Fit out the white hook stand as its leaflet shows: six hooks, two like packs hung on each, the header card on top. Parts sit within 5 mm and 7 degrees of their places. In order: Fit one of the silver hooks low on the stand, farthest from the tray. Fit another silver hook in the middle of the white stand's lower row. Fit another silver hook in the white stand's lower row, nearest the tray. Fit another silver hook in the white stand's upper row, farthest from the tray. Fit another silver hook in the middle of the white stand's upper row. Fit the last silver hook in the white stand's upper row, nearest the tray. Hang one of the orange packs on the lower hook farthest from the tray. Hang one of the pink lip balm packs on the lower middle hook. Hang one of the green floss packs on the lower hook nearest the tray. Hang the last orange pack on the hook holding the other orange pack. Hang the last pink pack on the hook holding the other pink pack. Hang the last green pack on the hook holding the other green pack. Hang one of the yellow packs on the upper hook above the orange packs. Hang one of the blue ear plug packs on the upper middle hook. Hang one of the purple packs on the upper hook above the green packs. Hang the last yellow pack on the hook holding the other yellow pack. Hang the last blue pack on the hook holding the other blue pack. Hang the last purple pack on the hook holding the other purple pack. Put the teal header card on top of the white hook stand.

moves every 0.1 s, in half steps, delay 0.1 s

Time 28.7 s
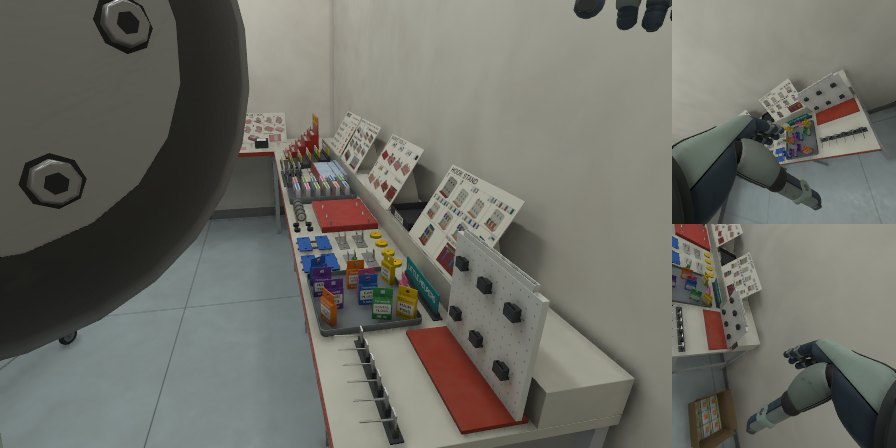C522 R544494316500600500575500566081t513490603i518589604m503589605r489590602e485500268 L463499387501600500425501434081t513510603i518411604m503411605r489410602e405493334

B518560447
B519561446
B520563444
B520565442
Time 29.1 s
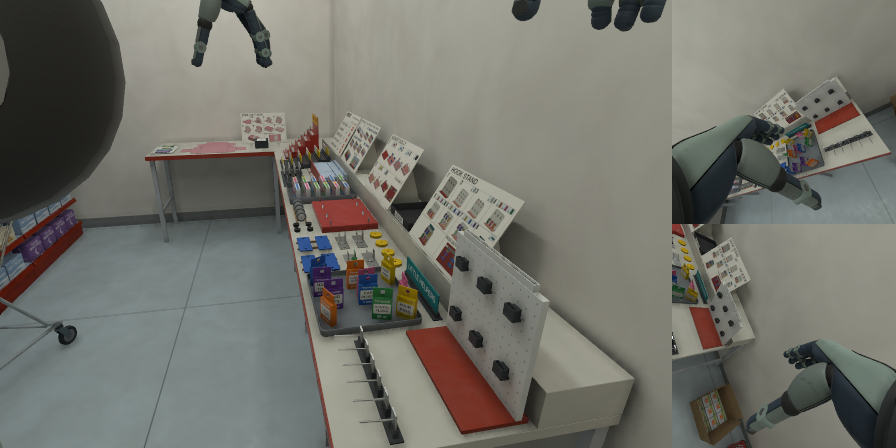C522 R539493320500600500585500553081t513490603i518589604m503589605r489590602e473500282 L470499402501600500415501447081t513510603i518411604m503411605r489410602e405493360

B520566441
B521567441
B522568440
B521567440
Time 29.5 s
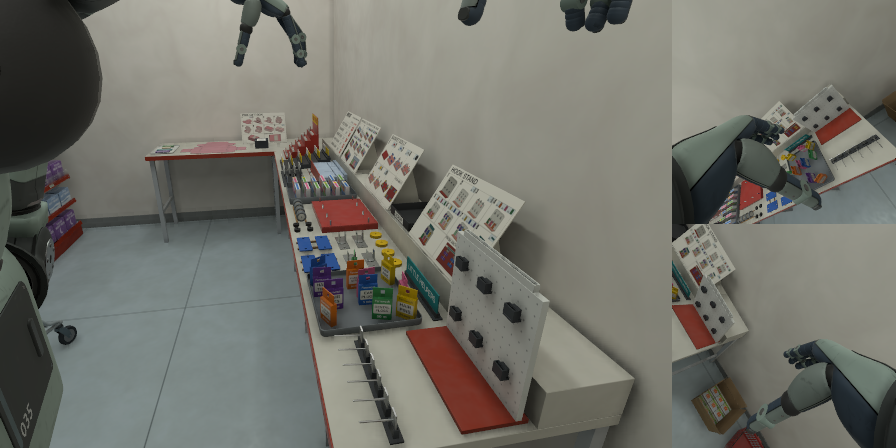C522 R535493324500600500593500537081t513490603i518589604m503589605r489590602e463500298 L482499417501600500407501463081t513510603i518411604m503411605r489410602e410493387

B521567439
B521567440
B521567441
B520565442
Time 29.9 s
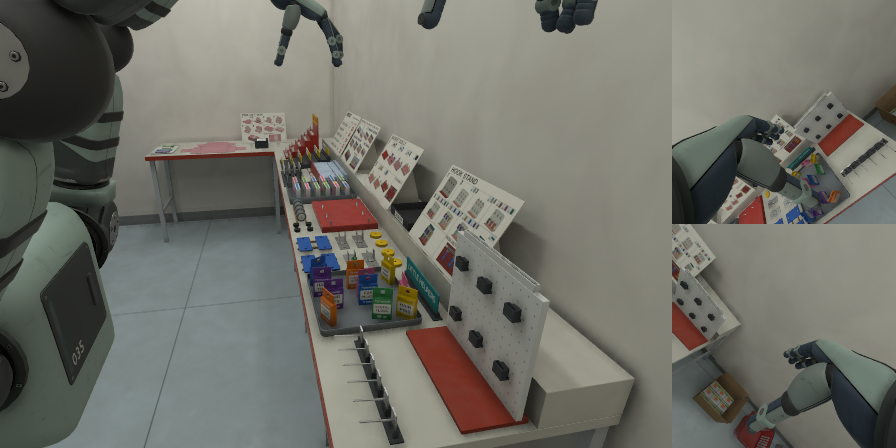C522 R531494329500600500598500520081t513490603i518589604m503589605r489590602e456500316 L496499430501600500402501480081t513510603i518411604m503411605r489410602e420493413

B520564442
B519562445
B518560447
B518558448
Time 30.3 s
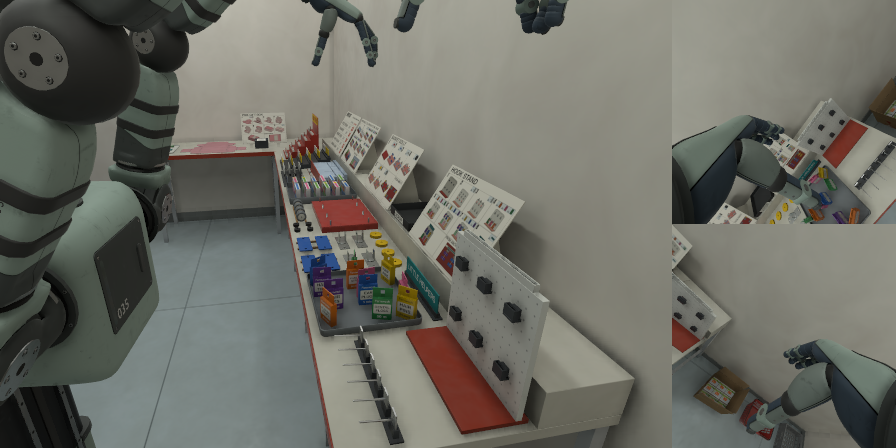C522 R529494334500600500600500503081t513490603i518589604m503589605r489590602e453500334 L511499440501600500400501497081t513510603i518411604m503411605r489410602e433493435

B517555451
B516553454
B514550456
R494500497 B513546459
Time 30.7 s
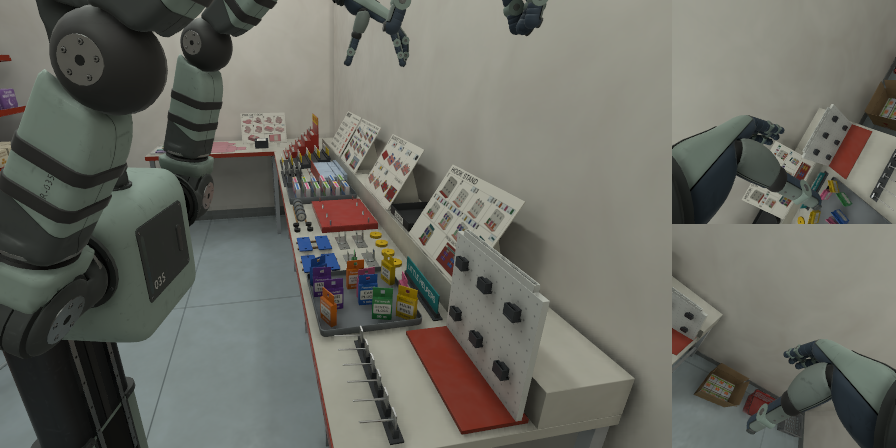C522 R528494338500600500599500489081t513490603i518589604m503589605r489590602e452500349 L525499446500600500401501511081t513510603i518411604m503411605r489410602e447493452

B512542463
B511538466
B510534469
B509530473
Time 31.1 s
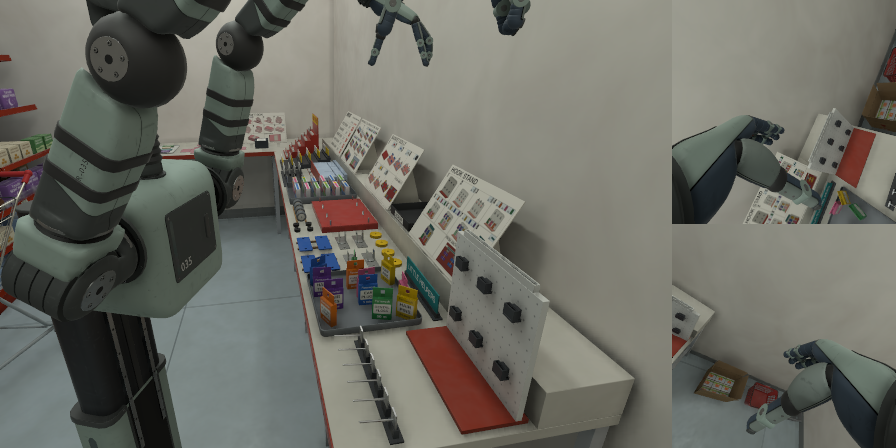C522 R527493342500600500598500479081t513490603i518589604m503589605r489590602e453500360 L536499449500600499402501521081t513510603i518411604m503411605r489410602e459493463

B507525478
B506521482
B504517486
B503512490
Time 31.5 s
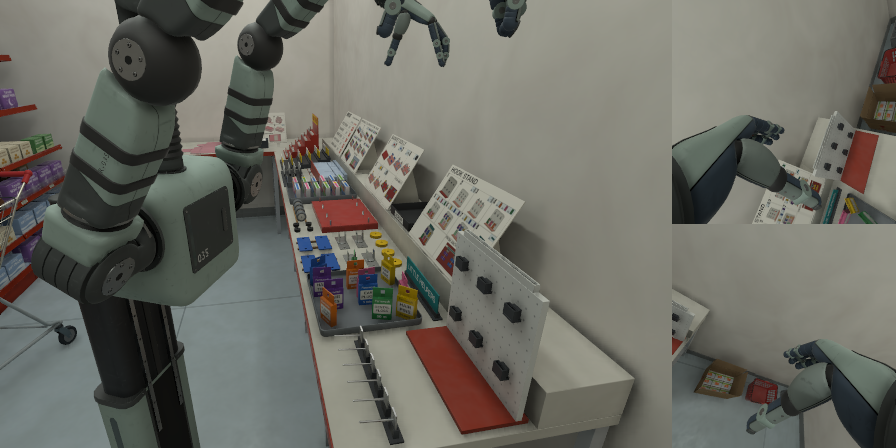C522 R527494344500600500596500473081t513490603i518589604m503589605r489590602e454500366 L542499450500600499404501527081t513510603i518411604m503411605r489410602e466492469

B502507494
hold
hold
hold
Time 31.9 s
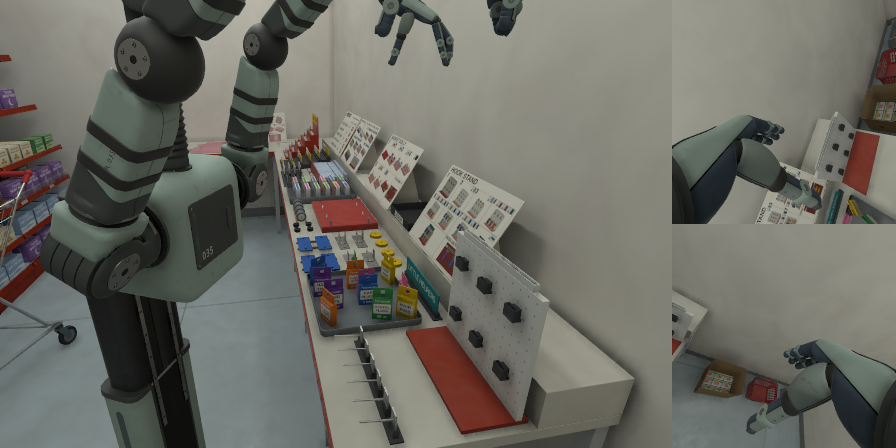C522 R527494344500600500596500472081t513490603i518589604m503589605r489590602e454500368 L543499450500600499404501528081t513510603i518411604m503411605r489410602e467492470

hold
hold
hold
E504503
